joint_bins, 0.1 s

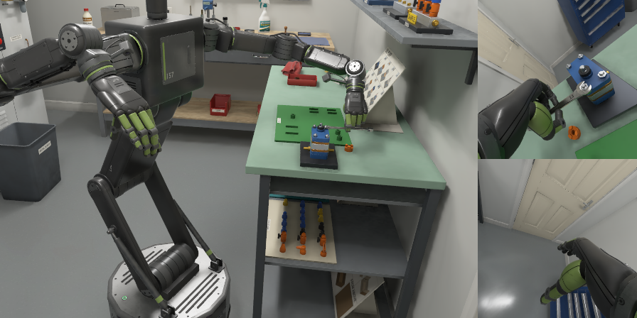R joints 112 106 -86 123 -93 79 -163, 342 -449 1137, 1 -1 -100, 100 0 1, 96, tips 15 -12 123, 21 106 124, 4 106 125, -13 107 122, -28 104 102. L joints 75 52 -82 58 124 -64 -74, 571 330 947, 4 -7 -100, -38 92 -8, 2, tips 19 -33 107, 19 -57 108, 6 -43 66, -10 -40 59, -21 -38 54. Torso joints 475. Base. Camera 931 -1008 1489, -46 77 -44, 85 52 2

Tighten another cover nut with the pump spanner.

128 128 128 128 128 128 128 255 128 128 128 128 128 128 128 128 128 128 128 128 128 128 128 129 126 128 125 128 125 126 0 128 128 128 128 128 128 128 128 128 128 128 128 128 128 128 128 128 128 128
